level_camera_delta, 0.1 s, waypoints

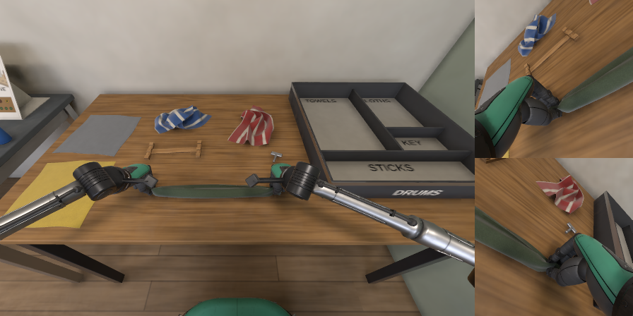R 120 517 334, 0 100 0, 0 0 100, 0, tips 15 39 124, 23 51 126, 3 50 124, -13 47 122, -27 49 109. L -279 519 334, 0 100 0, 0 0 -100, 0, tips 16 -39 125, 23 -53 126, 5 -48 125, -13 -47 122, -27 -49 109. Base. Head 0 43. Camera 536, 0 74 67, 100 0 0

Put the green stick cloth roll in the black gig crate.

R500493500t504528487i495482492m501494497r500500500l499501501 L500492500500500500501t503468485i496521491m500508496r500500500l500500500 B500499500 E501500
